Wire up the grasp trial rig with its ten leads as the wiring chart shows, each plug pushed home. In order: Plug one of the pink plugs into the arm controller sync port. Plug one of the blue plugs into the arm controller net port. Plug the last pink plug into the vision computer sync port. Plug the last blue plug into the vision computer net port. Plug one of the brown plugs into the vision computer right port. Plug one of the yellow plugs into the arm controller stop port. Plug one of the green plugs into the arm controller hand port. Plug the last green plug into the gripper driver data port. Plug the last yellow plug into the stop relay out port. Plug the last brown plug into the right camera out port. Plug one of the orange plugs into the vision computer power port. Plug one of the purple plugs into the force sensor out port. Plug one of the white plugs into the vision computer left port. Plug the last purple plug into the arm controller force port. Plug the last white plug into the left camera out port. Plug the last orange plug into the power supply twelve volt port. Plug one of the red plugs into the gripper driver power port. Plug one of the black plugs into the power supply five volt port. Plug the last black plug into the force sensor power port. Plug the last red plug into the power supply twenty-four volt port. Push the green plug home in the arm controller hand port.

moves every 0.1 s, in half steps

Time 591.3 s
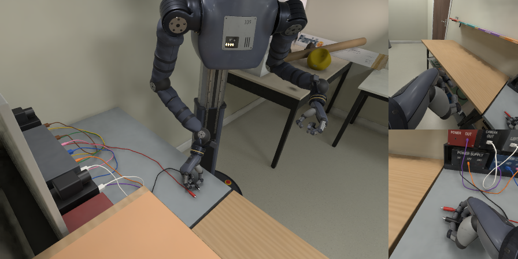C537 R512697413529586457418499443001t518534606i519556608m507544568r490541560l479540554e467620497 L614631432431564466456500590011t518471607i517435608m506457574r490460566l479461559e613607546

R504460495500504500500
R505454491502508501500e498500501
R506450487502512501500
R507448483502512501500e506504493
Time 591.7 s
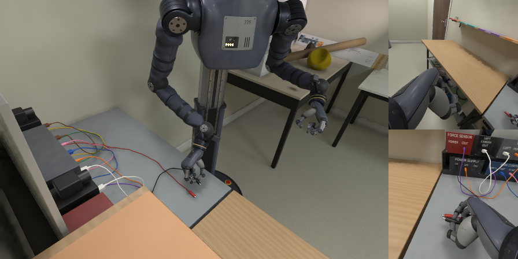C537 R513687411527586457415500447001t518534606i519556608m507544568r490541560l479540554e466620497 L614631431432564466456500590011t518471607i517435608m506457574r490460566l479461559e613607546

R506450479502514501500e504508478
R505452474499518502500e507510467
R504456470499520502500e513512460
R505458468499522502500e518514455
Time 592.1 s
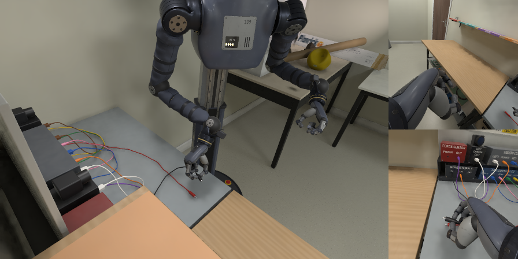C537 R514676406520586454409499459001t518534606i519556608m507544567r490541560l479540554e468622490 L614631431432564466456500590011t518471607i517435608m506457574r490460566l479461559e613607546

R502462469501524502500e523516452
R500466469501526504500
R498470468499526504500
R496472468499526504500e541508470
